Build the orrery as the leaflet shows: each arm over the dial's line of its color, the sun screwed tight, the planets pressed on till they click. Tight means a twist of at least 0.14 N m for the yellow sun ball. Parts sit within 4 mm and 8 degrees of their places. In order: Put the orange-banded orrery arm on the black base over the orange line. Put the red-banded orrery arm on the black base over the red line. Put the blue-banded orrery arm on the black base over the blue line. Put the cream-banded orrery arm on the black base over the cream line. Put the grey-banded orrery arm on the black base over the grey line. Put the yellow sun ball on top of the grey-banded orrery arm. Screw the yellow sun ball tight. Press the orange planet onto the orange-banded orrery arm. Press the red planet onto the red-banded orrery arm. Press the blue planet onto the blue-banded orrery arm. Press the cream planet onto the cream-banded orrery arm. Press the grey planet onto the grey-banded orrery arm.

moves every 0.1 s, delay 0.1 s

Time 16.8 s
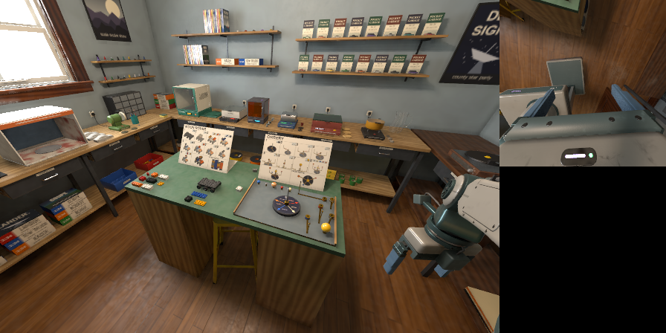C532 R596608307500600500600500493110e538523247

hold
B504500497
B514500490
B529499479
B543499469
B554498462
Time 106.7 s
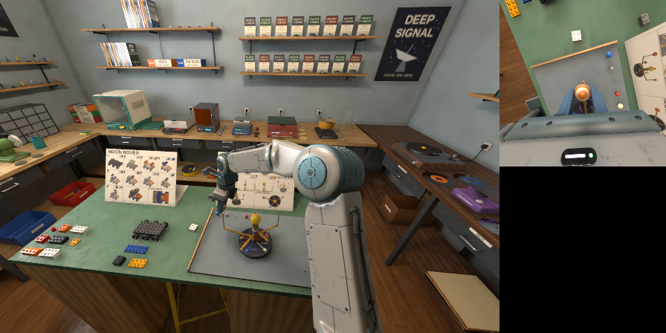C532 R469632384480598507532500595030e533542317

hold
R500502500
R500505500
R500506500
R500506500
R500505500
R500506500
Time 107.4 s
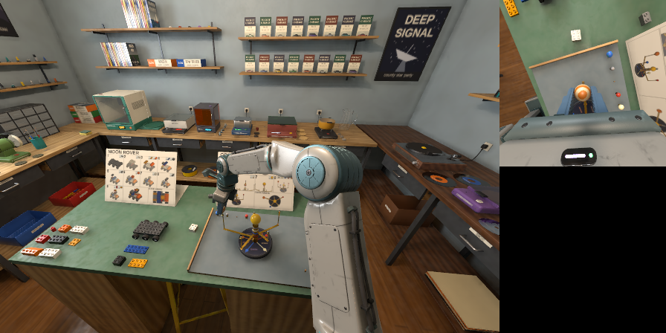C532 R469635384480598507532500595030e533543318

R500506500
R500506500
R499505500
R498505500
R498505501
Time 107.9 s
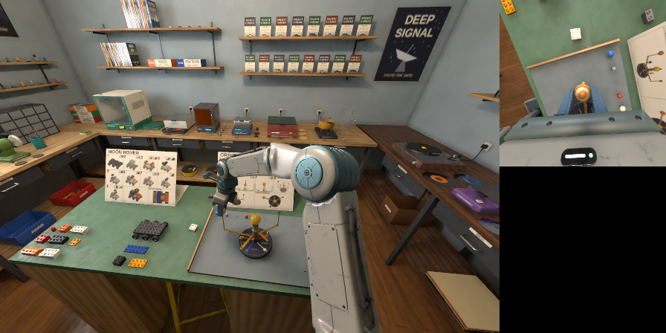C532 R469637384480598507532500595030e533544319

R498505501
R499504501
hold
R500500500
hold
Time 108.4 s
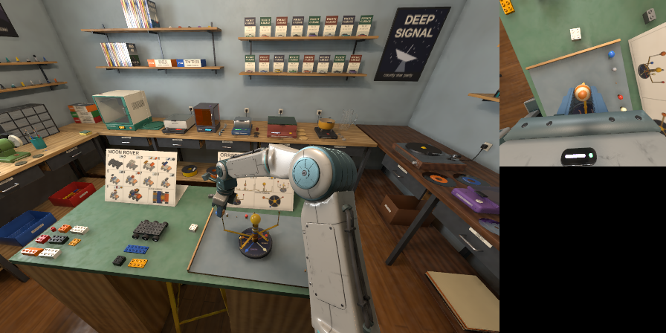C532 R468639385480598507533500595030e532545320

hold
hold
hold
hold
R502497499
R504495499500500500515
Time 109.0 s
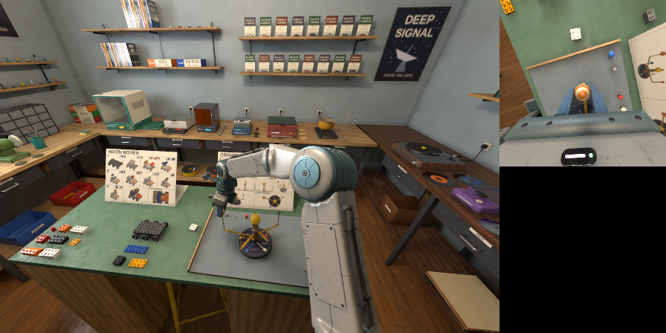C532 R468638385480598507533500595030e532544320

R504495499501500500511
hold
hold
R500498500
R502487500
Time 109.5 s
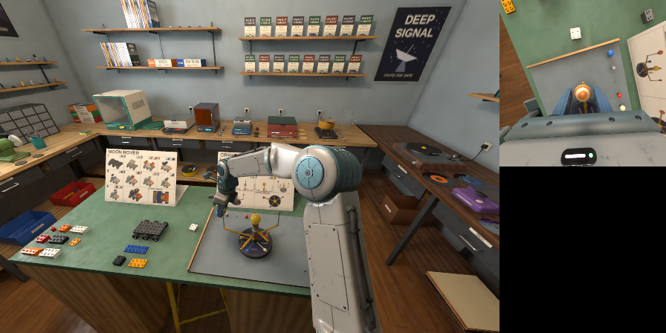C532 R469637384480598507533500595041e533543318

R505476501499502500500
R513472510499512498500
R522480522498524497483
R528502531497534495500
R531525533496539495500
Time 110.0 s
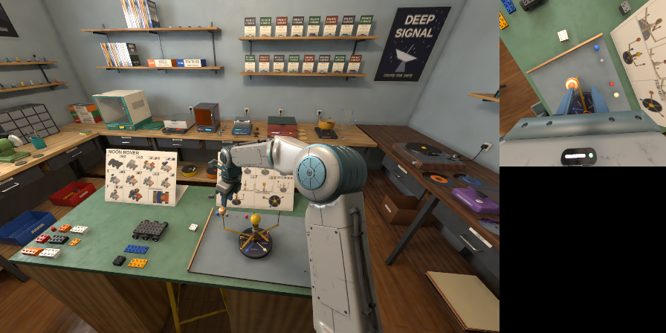C532 R476627390485598509553500585024e533541315

R529539532495541495500
R527543528495542496500
R524545524494541497500
R521546521494539498500
R516543517495533498500
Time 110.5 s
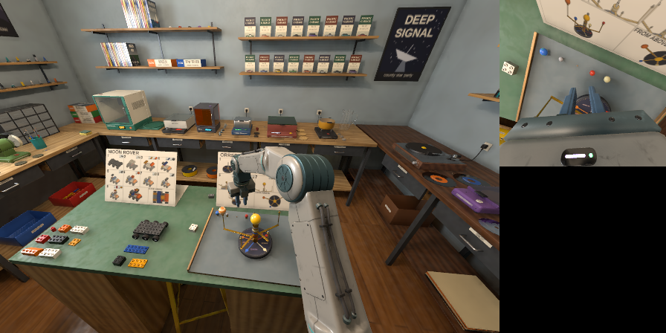C532 R491650405498600504598501522024e525555330

R512537512497526499500
R507528507498518500500
R504520503498511500500
R501511501499505500500
R499504500500502500500
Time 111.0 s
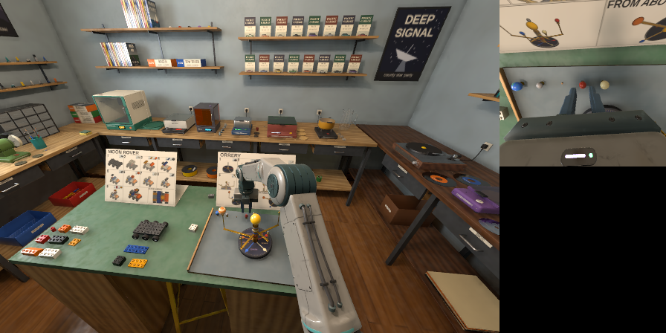C532 R494663409500600500600500492024e523563336

R500500500
hold
R500501500
R500506500
R500513499
R500517499
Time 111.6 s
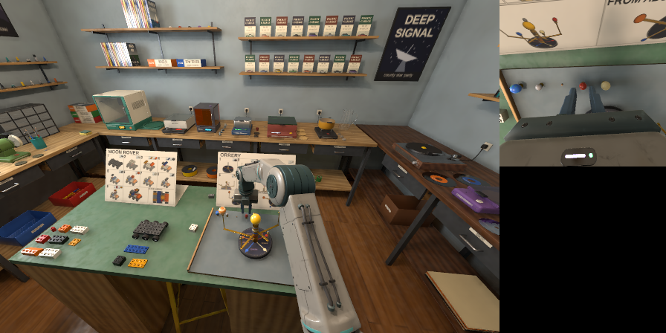C532 R494664409500600500600500492024e523564336

R500516500
R500512500
R500507500
R500503500
hold
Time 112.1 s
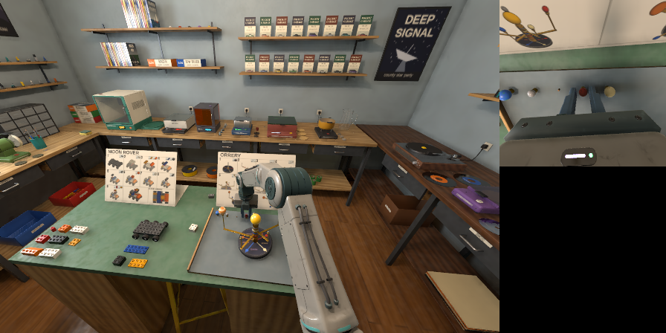C532 R494671409500600500600500492024e522567338

hold
R500500500500500500476
hold
hold
hold
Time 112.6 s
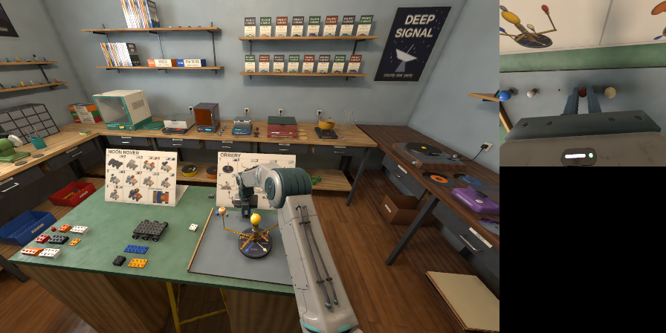C532 R494671409500600500600500492015e522568338

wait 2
R500496499
R500491499
R501479499500501500500
R503468498500505500500
R513455493500515500500
R524448485500526500500
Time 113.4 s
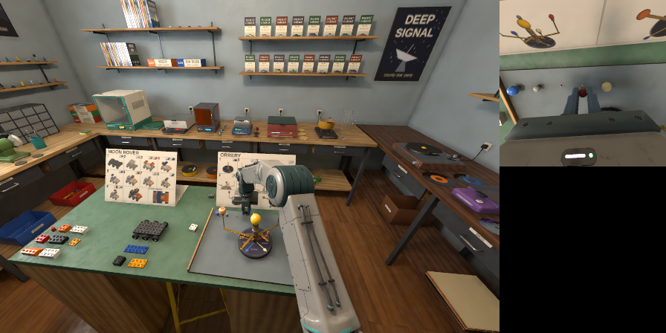C532 R495664409500600500599500489015e523563336

R535448478500535500500
R541453473499539500500
R546461470499539500500
R547466469499537500500
R544474471499531500500
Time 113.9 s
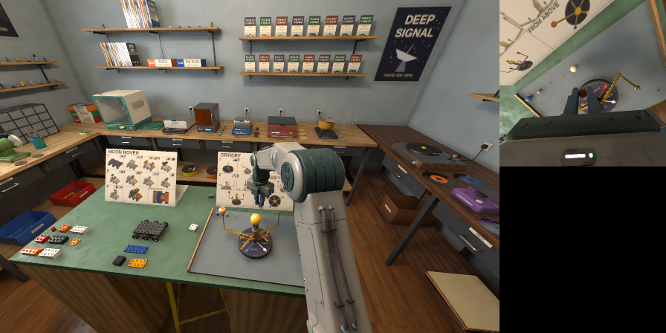C532 R512639397500600500577500436015e528544319

R537481476499525500500
R528491482499517500500
R520497488500511499500
R511501494500505499500
hold
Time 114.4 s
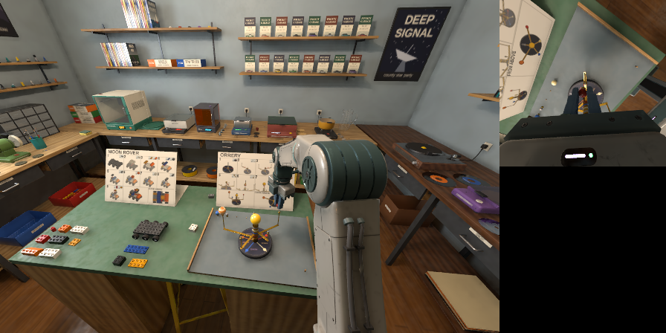C532 R529631386500600500545500411015e533535307

R500500500
hold
hold
R500502500
R500505500
R501507500
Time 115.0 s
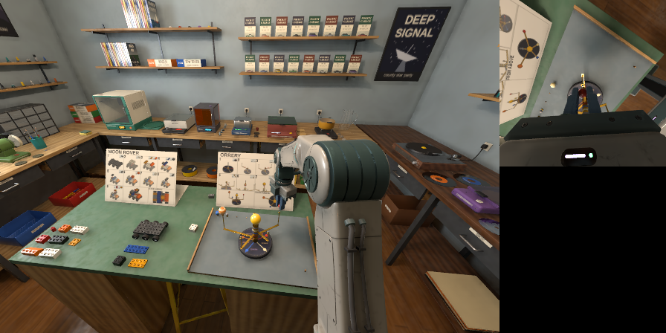C532 R530632386500600500544500410015e533535306

R501506500
R501506500
R500505500
R500505500
R500504500
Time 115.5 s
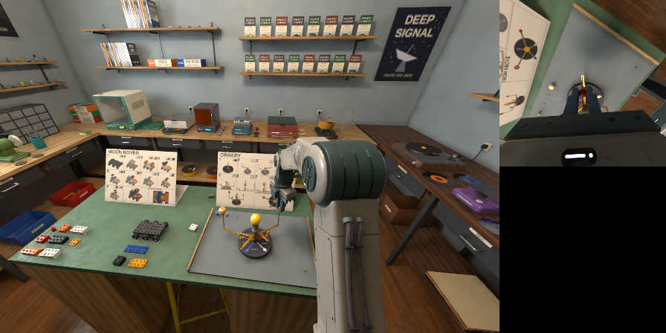C532 R530635386500600500544500410015e533536307

R500505500
R501506501e504502503
R501506501
R500500500
hold
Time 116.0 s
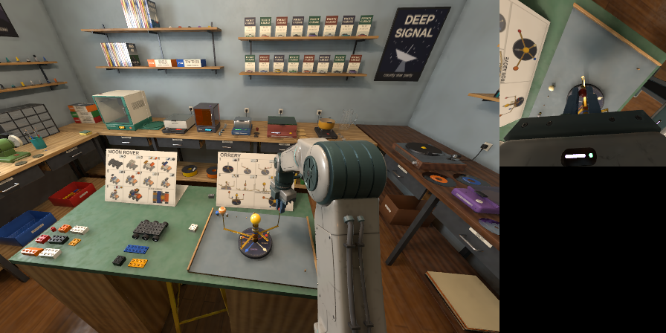C532 R531637386500600500544500410015e534536309

hold
hold
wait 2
R499491499
R498483499
R498485499
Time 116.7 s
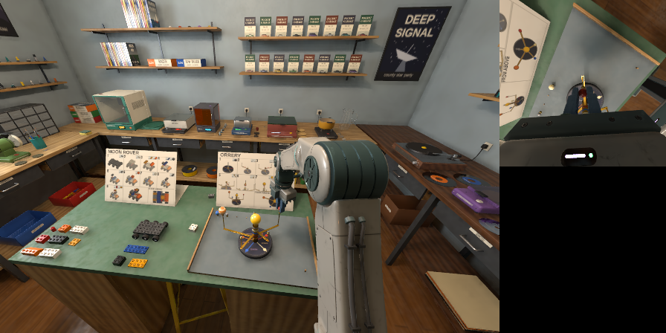C532 R530634385500600500544500410015e534536307

hold
hold
hold
hold
R501502500
R501504500
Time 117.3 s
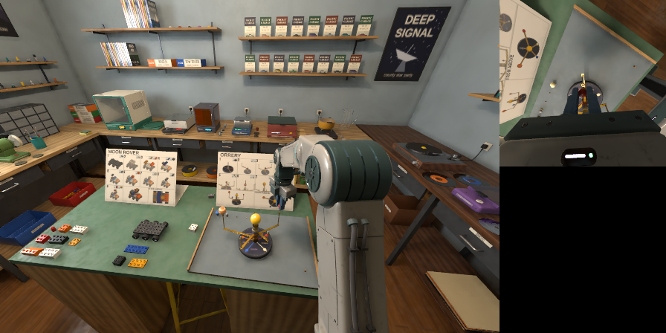C532 R530632385500600500544500410015e534535306

R502506500
R501506500
R501506500
R500505500
R500505500
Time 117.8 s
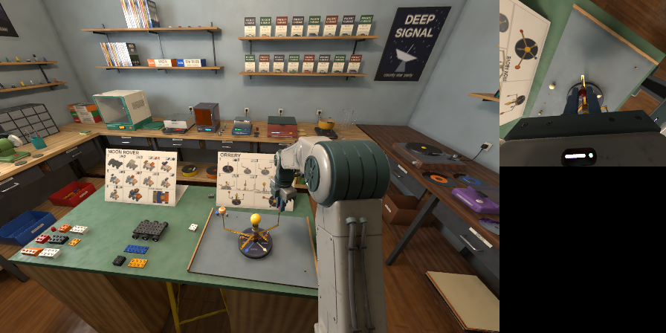C532 R530634385500600500544500410015e534535307

R500505500
R500505500
R501505501
R501506501
R500500500
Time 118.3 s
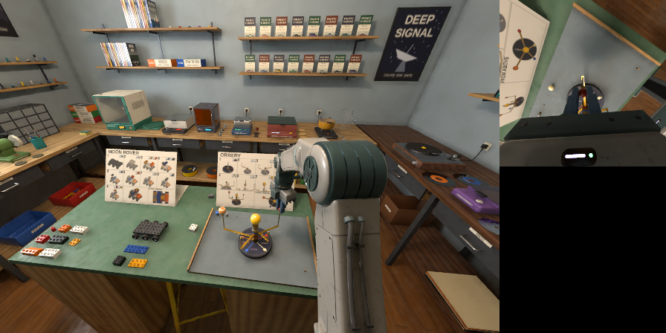C532 R531636386500600500544500410015e534536308

hold
hold
hold
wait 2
R499491499
R498484499
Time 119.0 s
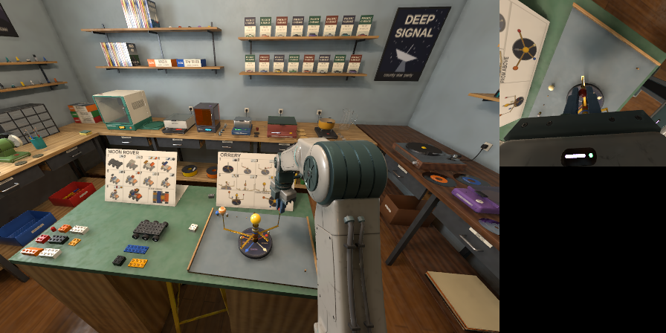C532 R531636386500600500544500410015e534536308

R498485499
hold
hold
hold
hold
